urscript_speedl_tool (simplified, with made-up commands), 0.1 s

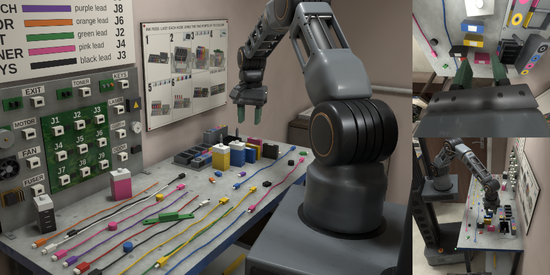R 134 326 1163, 0 100 0, -93 0 37, 40. Base. Camera 1301, 0 32 95, 100 0 0

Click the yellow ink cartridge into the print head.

speedl(in_tool([0.025, -0.050, 0.054, -0.01, -0.01, 0.79]), a=5)
rq_move(146)
set_base([0.000, 0.000, 0.00])
